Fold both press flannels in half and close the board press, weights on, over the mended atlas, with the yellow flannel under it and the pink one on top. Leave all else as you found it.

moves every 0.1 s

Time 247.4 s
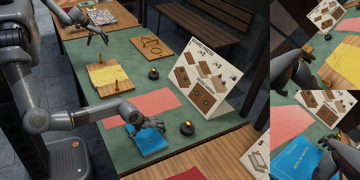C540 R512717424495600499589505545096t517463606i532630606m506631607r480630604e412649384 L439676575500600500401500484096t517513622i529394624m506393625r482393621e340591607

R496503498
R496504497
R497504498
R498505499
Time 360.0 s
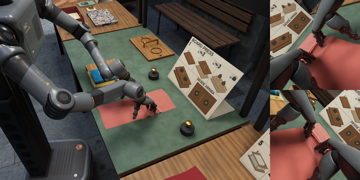C540 R509717460490599491570513571096t517487622i529606623m506608624r482607621e432637394 L496718489487599500401487498096t517513622i529394623m506393625r482393621e420646556

hold
Rr500500501
hold
R500501500
hold
Rr500498500
Lm500501500
R500502499r500497501 L499502500
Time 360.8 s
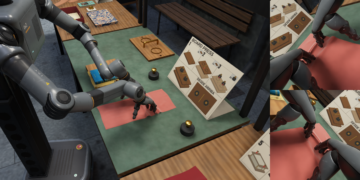C540 R509717460491599491570513571096t517487622i529606623m506608624r482608621e432637394 L496718489487599501401487498096t517513622i529394623m506392624r482393621e420646556

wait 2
Lm500502501
Rr500496501
hold
R499502499r500495501
R498502499 L498501499m500503501
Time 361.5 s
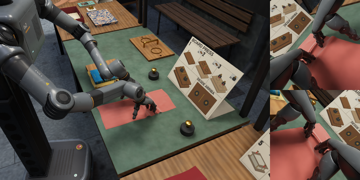C540 R508718460491599491570513571096t517487622i529606623m506608624r482606621e432637394 L496718489487599501401487498096t517513622i529394623m506392624r482393621e420646556

R497501498 L497501498
R496501498 L496502498
R495501498m500498501 L495501498
R495501498m500496501r500502499 L493501497m500504501
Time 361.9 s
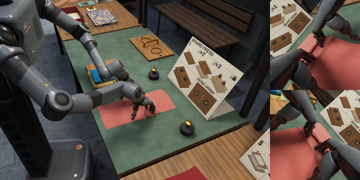C540 R507718459491599491570513570096t517487622i529606623m506611624r482604622e431638392 L494718488487599501401487498096t517513622i529394623m506392625r482393621e420647556

R494500498m500495502r500503499 L493501497
R494500497m500494502 L494501497m500504500
R494501497 L494501498m500505500
R494501498m500495501 L494501498
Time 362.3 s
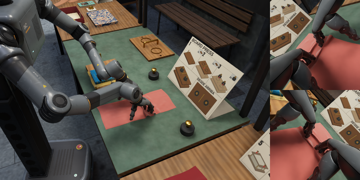C540 R505718458491599491570513570096t517487622i529606623m506609625r482607621e429638390 L492718487487599501401487498096t517513622i529394623m506394624r482393621e419647557

R494501498 L494501498
R494501498 L494500497
R494501497m500495501 L495500497m500502501
R494500497 L495501497
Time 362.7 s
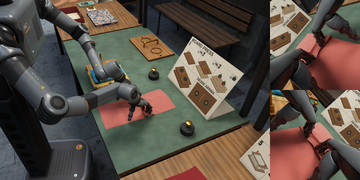C540 R502718457491599491570513570096t517487622i529606623m506607625r482607621e428638388 L490718486487599501401487498096t517513622i529394623m506394624r482393621e418648557

R495500498 L495501497m500501501
R496501498 L495500498
R497501499m500498500 L496501499
R497501499 L498501499
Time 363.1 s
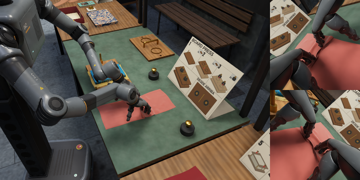C540 R501718457491599491570513570096t517487622i529606623m506605625r482607621e427638387 L488718485487599501401487498096t517513622i529394623m506393625r482393621e417648557

Rm500498500
Rm500499500
L499501500
hold
Rm500499501
hold
Rm500500501
hold
hold
hold
Rm500500499
Rm500501499
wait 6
R501501500 L500501500m500503500
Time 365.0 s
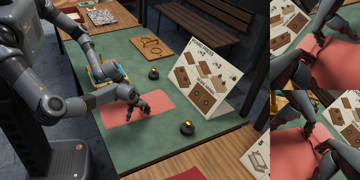C540 R500718457491599491570513570096t517487622i529606623m506607624r482607621e427638387 L488718485487599501401487498096t517513622i529394623m506393625r482393621e417649557

R502501501m500501501 L501501501
R503501501 L502501501
R503501501 L503501501
R504501501m500504500 L504501501
